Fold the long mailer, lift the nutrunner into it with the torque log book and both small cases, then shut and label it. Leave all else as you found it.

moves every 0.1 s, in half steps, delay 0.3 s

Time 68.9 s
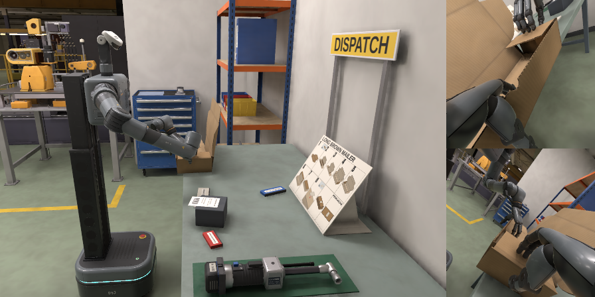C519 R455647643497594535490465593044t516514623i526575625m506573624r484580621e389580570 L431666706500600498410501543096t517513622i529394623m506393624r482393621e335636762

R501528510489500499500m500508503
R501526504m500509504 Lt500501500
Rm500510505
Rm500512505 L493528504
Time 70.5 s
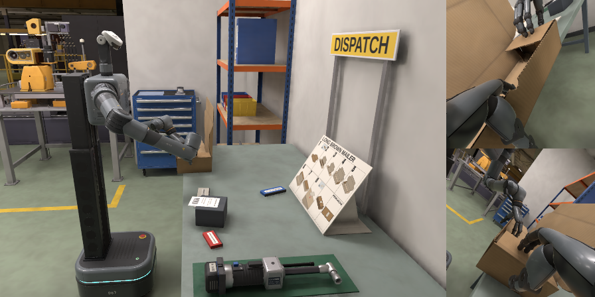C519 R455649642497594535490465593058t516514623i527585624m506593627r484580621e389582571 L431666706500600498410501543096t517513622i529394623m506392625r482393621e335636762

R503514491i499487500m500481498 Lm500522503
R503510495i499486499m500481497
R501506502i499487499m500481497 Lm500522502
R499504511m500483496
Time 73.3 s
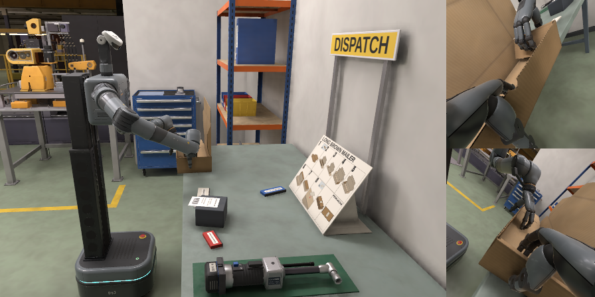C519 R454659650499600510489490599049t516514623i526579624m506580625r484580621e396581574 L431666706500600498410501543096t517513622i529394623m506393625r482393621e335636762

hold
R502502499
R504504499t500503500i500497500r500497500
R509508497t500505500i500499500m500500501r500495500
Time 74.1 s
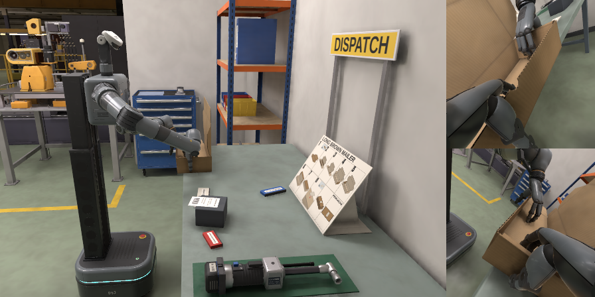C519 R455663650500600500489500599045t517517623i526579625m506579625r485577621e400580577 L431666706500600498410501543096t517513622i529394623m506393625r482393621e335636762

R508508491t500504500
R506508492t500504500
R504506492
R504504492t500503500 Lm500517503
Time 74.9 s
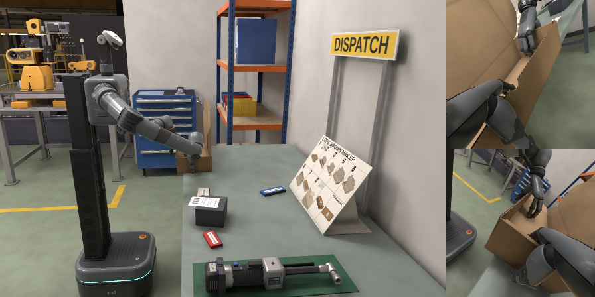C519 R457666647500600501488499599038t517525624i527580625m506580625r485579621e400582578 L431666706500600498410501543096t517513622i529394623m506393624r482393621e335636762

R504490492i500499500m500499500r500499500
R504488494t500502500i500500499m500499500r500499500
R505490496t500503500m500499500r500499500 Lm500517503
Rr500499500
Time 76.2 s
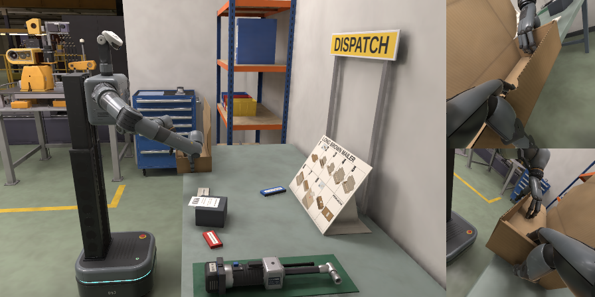C519 R458664646500600501489499599030t517536624i527583624m506583624r484582620e399581577 L431666706500600498410501543096t517513622i529394623m506393625r482393621e335636762

Rt500503500r500499500
Rt500499499i500499500m500499499r500500499
Rt501511495i499491500m500495499r500498500
R503510501t503522490i499484499m500491498r500496500
R503512503t504528486i498480498m500489498r500495500
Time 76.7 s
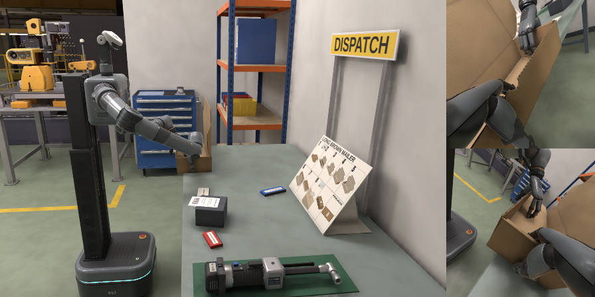C519 R457665646500600501489499599029t517539624i527584624m506585625r484584621e399582577 L431666706500600498410501543096t517513622i529394623m506393624r482393621e335636762

Rr500495500
R501508502i499483498r500495500
R503502501r500495500
R503494501m500494499r500495500
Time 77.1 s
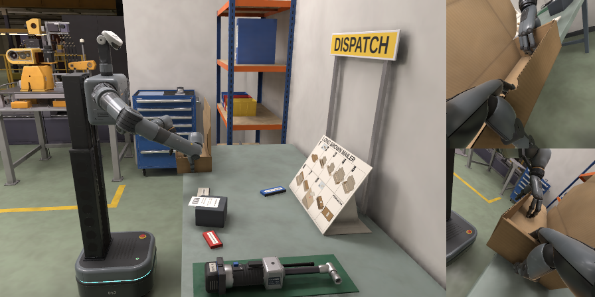C519 R457665646500600501489499599025t517540622i527581624m506582624r484582621e399582577 L431666706500600498410501543096t517513622i529394623m506392624r482393621e335636762

R501488504
R501484504t504525487i499485497m500493499r500495499
Rt505526487r500495499
Ri499486497r500495499
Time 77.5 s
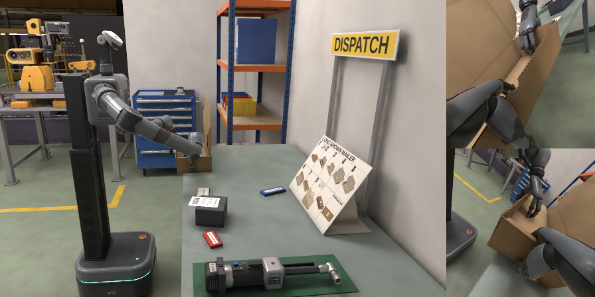C519 R457665645500600501489499599020t517543622i526578624m506579624r485579621e399582577 L431666706500600498410501543096t517513622i529394623m506393624r482393621e335636762

Rm500495499 Lt501499500m500515504
Rt504524488i499487498m500495499r500496500
R505492509 Lm500514503
R505496509t504525488r500496500 Lm500513503
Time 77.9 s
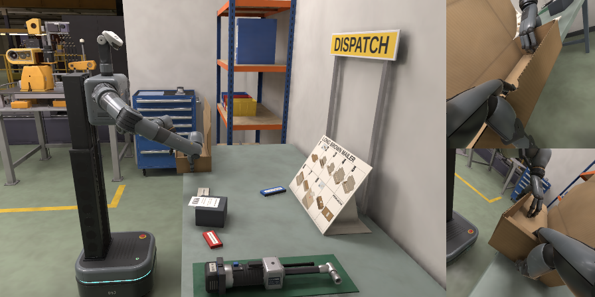C519 R457665644500600500489500599013t517546621i526574624m506576624r485576620e399581577 L431666706501600498410501543096t517513622i529394623m506394624r482393621e334636762

R503500509t505525487i499488497m500496499
R505504509r500496499 Lt499501500m500513503
Rt505525487i499488497
Lm500513502
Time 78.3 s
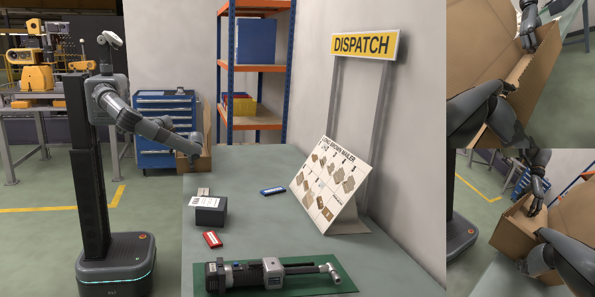C519 R457665644500600500489500599009t517547621i526572624m506573623r485573621e399581577 L431666706501600498410501543096t518512622i529394623m506394625r482393621e334636762

Rm500497500
R503504509r500497500
R504504511r500497500 Lt500499500m500513502
R504508511r500497500
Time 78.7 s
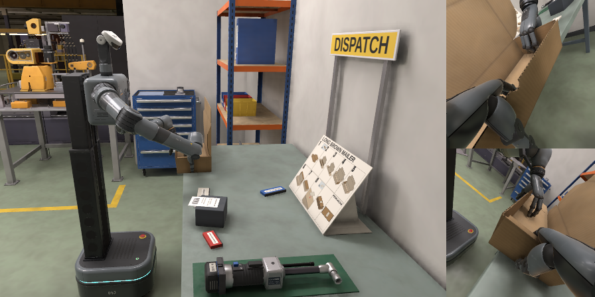C519 R457665644500600500489500599007t517548622i526570624m506572623r485572620e399581577 L431666706501600498409501542096t517514622i529394623m506394625r482393621e334636762

R502510512
Rr500497499
R503506514 Lm500513503
R503502514
R502496512r500497500
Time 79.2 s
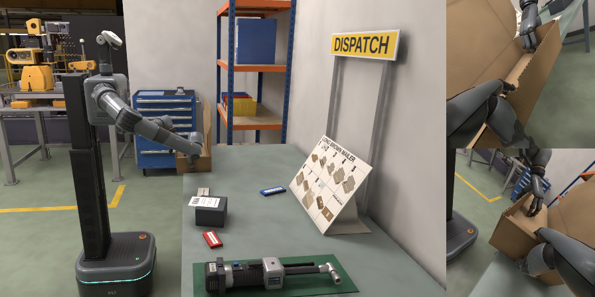C519 R457665644500600500489500599007t517547622i526570624m506571624r485571620e399582577 L431666706500600499409501542096t517512622i529394623m506393624r482393621e334636762

R502490512r500497500
R504486511i500491498r500497500 Lm500512503
R502486512t505526487i500490498m500495499r500497499
Rt505526487r500497499 Lm500511503
Rt505527487i500489497r500496499 Lm500510503
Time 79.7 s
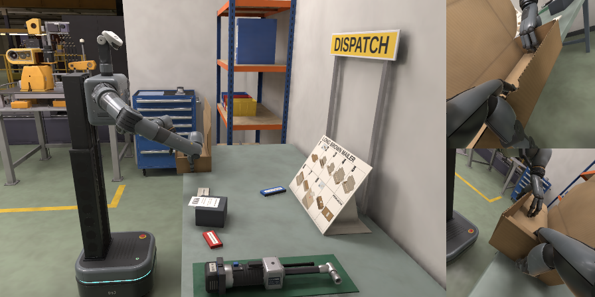C519 R457665644500600499489501599005t517548622i526568624m506571623r485570621e399581577 L431666706500600498409501542096t517513622i529394623m506394625r482393621e334636762

Rt505528486r499497499
R503494509i500489497m500496498r499497499
R503498509i500489497r499497499 Lm500510503
R503504509i500489497r499497499 Lt500500499m500510503
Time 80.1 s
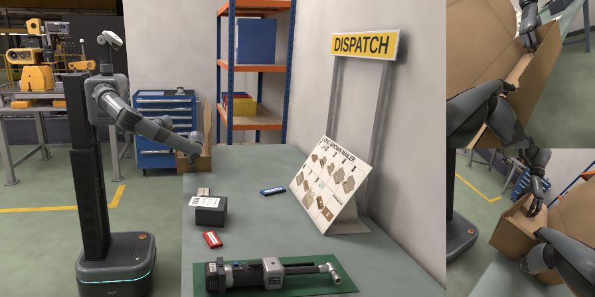C519 R457665644500600499489501599004t517548623i525568624m506570624r485570621e399581577 L431666706500600498409501542096t517513622i529394623m506394625r482393621e334636762

R503506509i500489497r499497499 Lm500510503
Ri500489497r499497500 Lt500501500
R503506508i500489497r499497500 Lt500501501
hold
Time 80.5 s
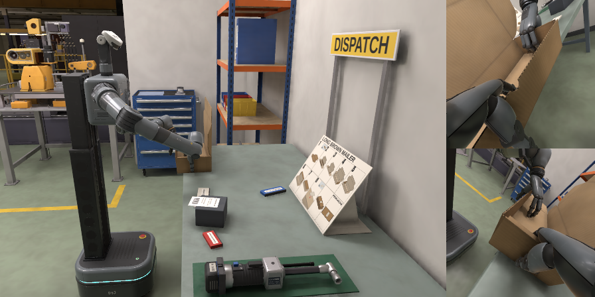C519 R457665644500600500489500599004t517549623i525568624m506570623r485570620e399581577 L431666706500600499409501542096t517512621i529394623m506393625r482393621e334636762

hold
R503508508507500502500t505524488i500490497r499497499 Lm500510502
R503512508514500504500t504520491i500492498m500497499r499497499
R502514506516500503500t504518492i500494498m500498499r499498499 Lt500499500
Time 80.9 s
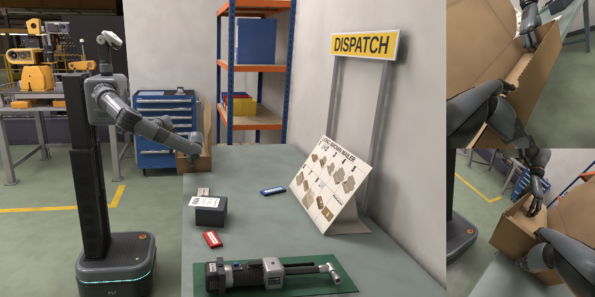C519 R457665644500600500489500599004t517549623i526569624m506570623r485570621e399581577 L431666706500600498409501542096t517514622i529394623m506393625r482393621e334636762

R502518506513500502500t504516494i501495499r499499500
R502522506509500501500t503515494i501496499m500499500r499499500 Lm500510503
R502526506t503514494i501497499r499499500
R502532506t502517493i500496499r500498500 Lm500511503
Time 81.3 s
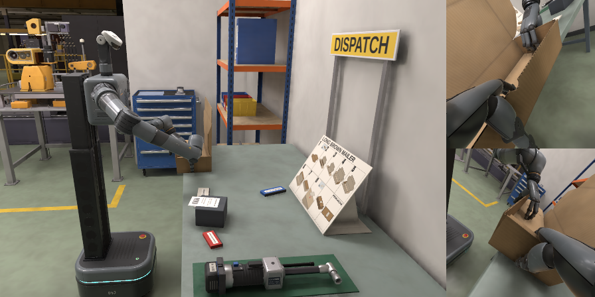C519 R457665644499600509489491599005t517548623i526569624m506570623r485570620e397584577 L431666706500600499409501542096t517513622i529394623m506393624r482393621e334636762

R502536506503500503500t502516493 Lm500512503
R501536504
Lm500513503
Rt502516494i500497500r500498500
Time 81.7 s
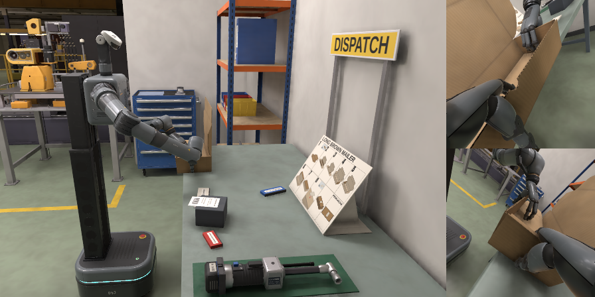C519 R458666644500599511489489599005t517547623i525568623m506570623r485570621e397585577 L430666706500600499409501542096t517513622i529394623m506391624r482393621e334636762

Rm500501500
Lm500514503
hold
hold
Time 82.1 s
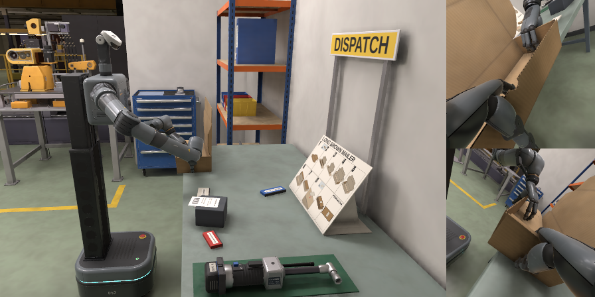C519 R458666645499599512489488599006t517546624i525567624m506569623r485569621e397586577 L430666706500600499409501542096t517512622i529394623m506391624r482393621e334636762

Lm500515503
hold
hold
Lm500516503
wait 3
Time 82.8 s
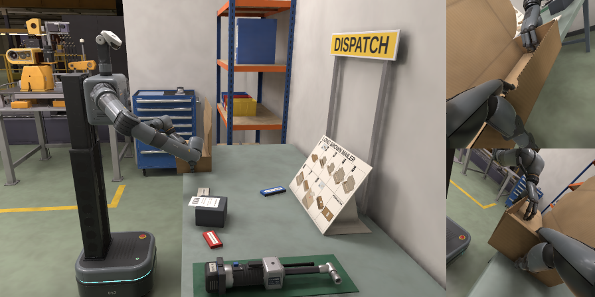C519 R458666645499599512489488599006t517546624i525567624m506570623r485569621e397586577 L430666706500600498409501542096t517512622i529394623m506392624r482393621e334636762

Lm500517503
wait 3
Ri500498499
Lt500501500m500518503
hold
hold
Lm500518503
R501530504499500503500t501508497i500499500r500499500 L498518501t500492502i499510501m500511501r500505500
R502522506492500503500t500499500i500499500r500499500 L497500499503500514500t500488502i499515501m500513500r501511500
R500514506490500501500i500501500m500501500r500501500 L497474499t500489501i499514500r501511500e516504486
R500502506487500500500t500499500i500502500m500502500r500502500 L500444500501498508500t500488500i499512500m500512500r501511500
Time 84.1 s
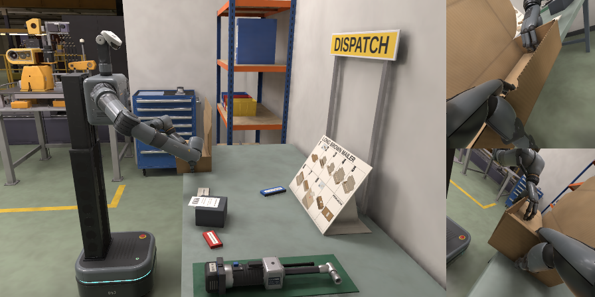C519 R458666645500599512489488599006t517546624i525567623m506570623r485569621e397586577 L430666706500600498409501542096t517513622i529394623m506392624r482393621e335636762

R500484506487500500500t500499500i500503500m500503500r500503500 L500420500t500489500i499506500m500511500r501511500
R500460506489500499500t500498499i500503500m500504500r500503500 L496406501t500488500i499507500m500512500r501511500
R500432506494500500500t500487499i501509501m500509501r499508500 L494410500t500494500i500505500m500506500r500505500
R499410504t501475498i501515501m500514501r499512500 L493428498t500496500m500505500r500505500
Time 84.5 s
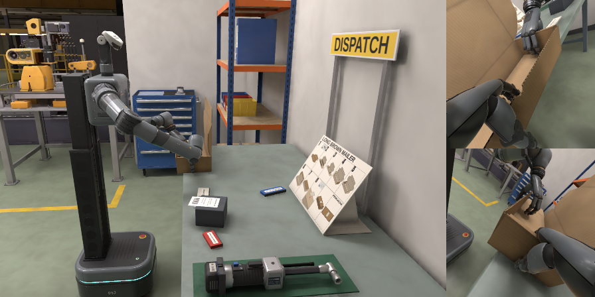C519 R458666645500600506488494599010t517544624i526569624m506571623r485570621e398583577 L430660706495600499409496541075t517500624i527411624m506405624r483406621e337637760

R498410513498502501500t501471499i502519501m500518501r499516500 L504454507499506498500t500497500i500502500m500501500
R499424534500504500500t500477500i501515500m500514500r499513500e503460497 L518480523498512494500t500487499i499507500m500504500
R498452564502510499500i501507500m500507500r499507500 L532496551494524487500t500499500i500501500m500501500
R496478596503516495500t499495501i500501500m500501500r500501500 L540498582489536480500i500499500m500502500
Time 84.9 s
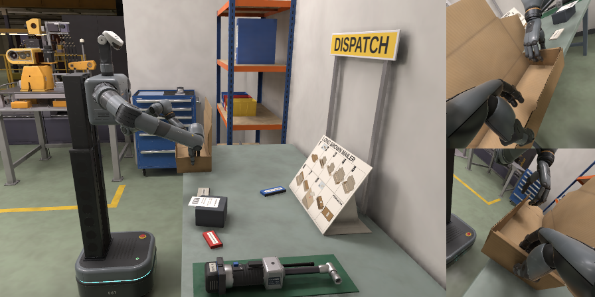C519 R458652646500600501488499599031t517532623i526578625m506581624r485578621e398575575 L429641706495600499409495541056t517489624i527418624m506416624r484416621e345637757

R490496615504520494500i500497500m500498500r500497500 L526494599484544476500
R489500620504520494500i500496500m500496500r500496500 L499492606477548476500e442478555
R494504616501518497500t500501500i500496500m500495500r500496500 L468492601472548478500e431478540
R507512609497514503500i500496500m500495500r500496500 L440496594470546480500e427480527
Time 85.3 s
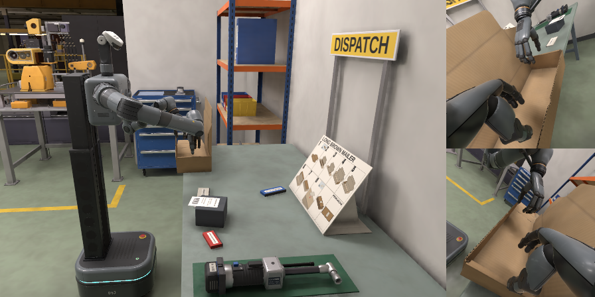C519 R457640659502600501496499600067t517509624i528592625m506593624r484590621e401570576 L435638716503600495418505557049t517485624i526421625m506419624r484418621e345636765

R514534586494508508500i500496500m500496500 L422504587472542484500e430484511
R511564553496504506500i500496500m500496500 L411514582473536490500e435486501
R506586523m500497500 L409524575477530493500
R499590504500500500500 L406532567484526495500
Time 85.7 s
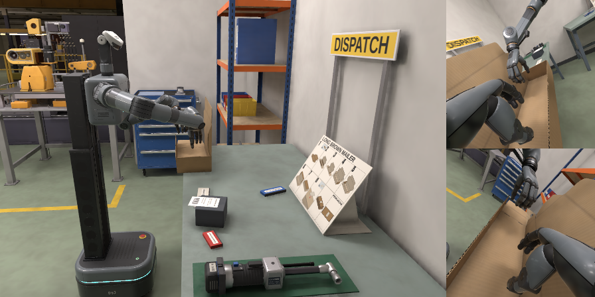C519 R457641685503600501510499600062t517510624i527587625m506588625r484585621e413571588 L430636738515595472446531578051t517487624i527420624m506419624r484418621e331631774

R497582497 L412544565491520497500
R499568498m500499500 L421558566497514499500
R500554500 L437574565507506502500
R500544500 L457590561518498503500
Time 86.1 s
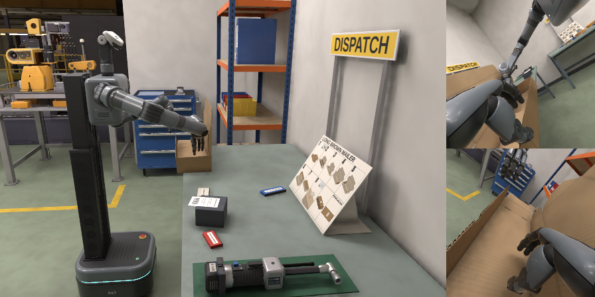C519 R458657693499600498511502599057t517510624i527584625m506584625r484584621e418579598 L410640754514587454469548582051t517487624i527420624m506419624r484418621e317627774

R498542494 L475576544520496502500
R499544492i500504501m500502501 L494538519
Rt500501500i500505501 L506512504
Ri501506501m500503501 L509504501501500504500
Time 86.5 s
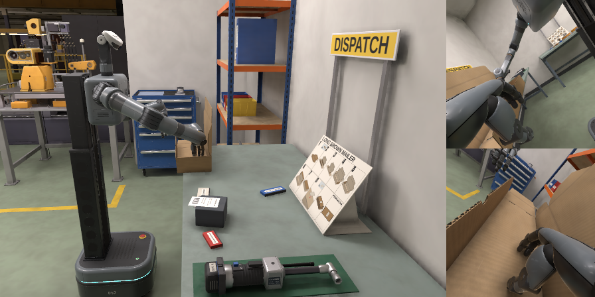C519 R458666693500600500511500599056t517509624i527580624m506582624r484584621e417586600 L396655769514589457474545585051t517487624i527420624m506419624r484418621e309624773

Rt500502500 L506502500
Ri501507501m500504501
Rt500502500i501508500 L525502504501502502500
Ri501509500m500504501 L558502508501504502500
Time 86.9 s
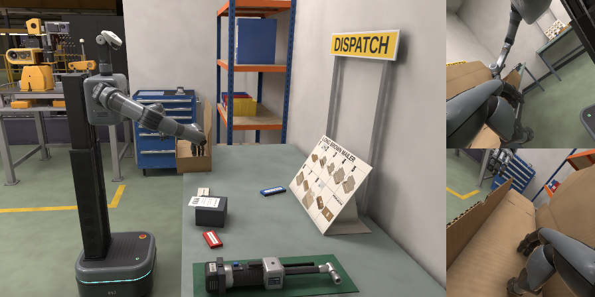C519 R458666693500600501511499599056t517509623i527580624m506582624r484584621e417586601 L395660771514591461473541587051t517487624i527420624m506419624r484418621e308624773

Rt500502500m500504501 L582500511503504501500
Ri501509500 L588500511503504501500
Ri501510501 L588502504501506502500
Rm500504502 L585502497500508500500
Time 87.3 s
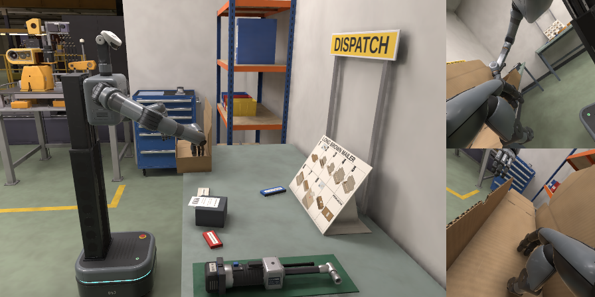C519 R458666693500600501511499599056t517509623i527581624m506583624r484584621e417586601 L400660772513591462474540588051t517487624i527420624m506419624r484418621e313625776

Rt500502501i501510501 L580502482502510499500
Ri501511501 L572502463502512499500
Rm500505501 L558504447500510500500r500500499
Ri501512500 L540504436501508502500
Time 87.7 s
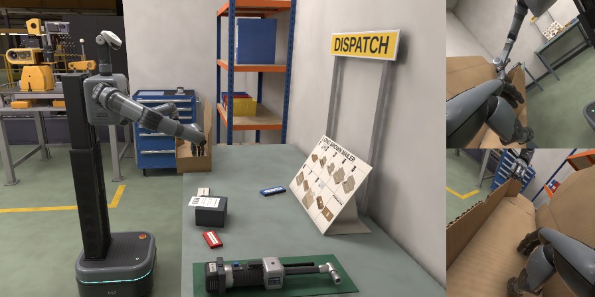C519 R458666693500600501511499599056t517510623i527581624m506583624r484584621e417586600 L417659772510592462478540589051t517487624i527420624m506419624r484419621e330626782

L525504429m500499500e510516473
Ri501513499 L516504423500500500500
L511504433500498500500i500497500m500499500r500500501
Ri501514499 L508504460
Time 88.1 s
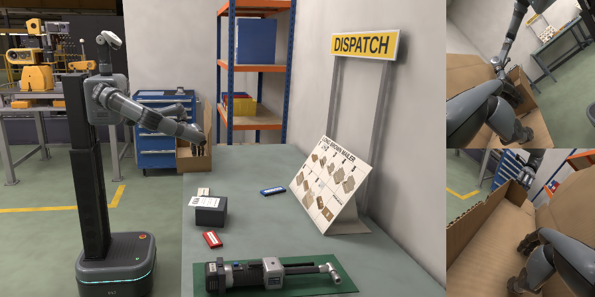C519 R458666693500600501511499599056t517510624i527581625m506584625r484584621e417586600 L428659761507592462486539591050t517487624i527421624m506420624r484419621e341628781

L504504507498496501500i500497500
Rt500505500i500499500m500501501 L503504566498494501500
Rt500512499i499492500m500498500 L505504604500492500500
Rt501520498i499485500m500496500 L508504611500490500500
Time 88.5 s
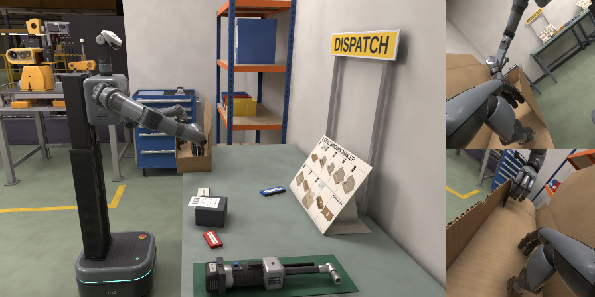C519 R458666693500600500511500599061t517510624i528590624m506583624r484584621e417586601 L430659748507592462485538591052t517487624i527420624m506419624r484419621e341631776

Rt501525497i499483500m500495500 L513504608500488500500i500501500
Rt501524497 L522504604501484502500
Rt502521498i499485501 L535502600501478502500
Rt502513499i499487500m500501500 L550502593501474502500i500501500
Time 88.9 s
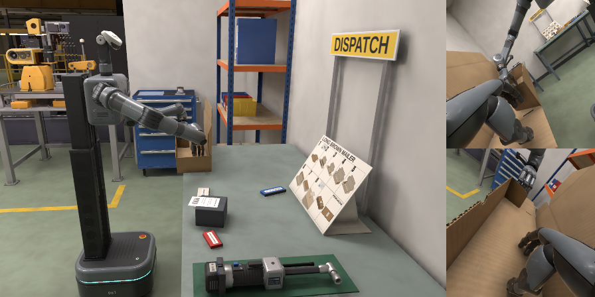C519 R458666694500600500512500599062t517508623i528592624m506582623r484584621e417586601 L430660766510592462480539590053t517487624i527418624m506419624r484419621e341628781

Rt501506500i499489501m500503501 L568504577505474503500
Rt501503500i499490500 L585508554508476504500
Rt501501501i499492501m500503501 L600510534510480505500
Rt501500501 L609510518513482506500
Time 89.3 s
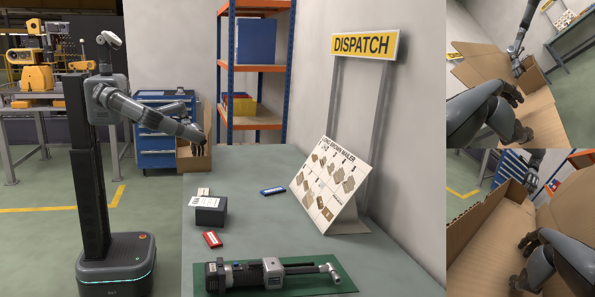C519 R458666694500600500512500599052t516515623i527590624m506578623r484584621e417586601 L436659788516592464466540585052t517487624i527419624m506419624r484419621e347623787

Rt501499501i499494501 L615510510513482508500
Rm500503500 L615510504513482508500
Rt501498500i500495500 L601510486513486506500
L577510453513490506500
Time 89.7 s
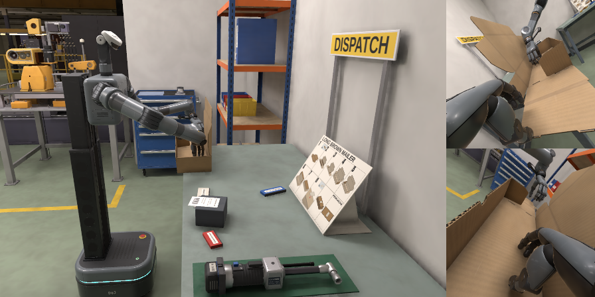C519 R458666694500600500511500599054t516514623i527588625m506580624r484584621e417586601 L456661798517594472451533581052t517487624i527419624m506419624r484419621e364618789

Ri500496500 L541510434511496507500
Rm500502501 L501508434508502504500
Rt501498501 L468508449505506503500
L444506470503508501500
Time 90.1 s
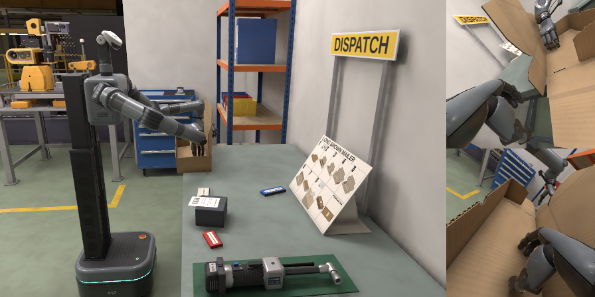C519 R458666694500600500511500599055t516513623i527588624m506581624r484584621e417586601 L475662794514597481441524578052t517487624i527419624m506419624r484419621e380612785

L432504480500510500500
L432504480498512501500
L437504470496518499500
L446504459493524498500
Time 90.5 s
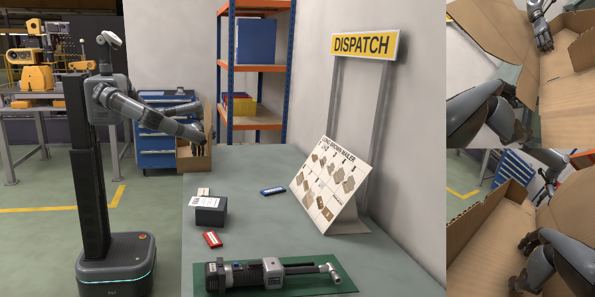C519 R458666694500600500511500599055t516513623i527588624m506582624r484584621e417586601 L469663784512598485444519581052t517487624i527419624m506419624r484419621e370620783

L463500445488526496500
L482496434484526495500
L499494427482522496500
L511494425484516495500
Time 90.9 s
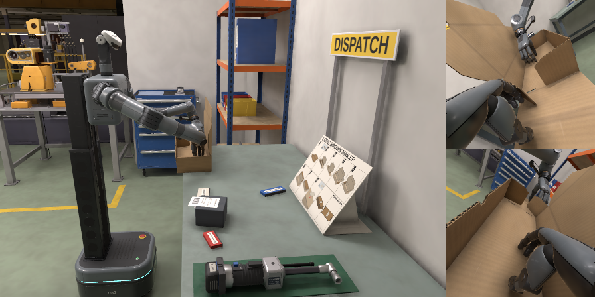C519 R458666694500600500511500599055t516513623i527588624m506581624r484584621e417586601 L453662777512598481455522587052t517487624i527419624m506419624r484419621e357624784

L518494422486508496500
L522496421491504499500
L518500448496502499500r500497500
L509500497
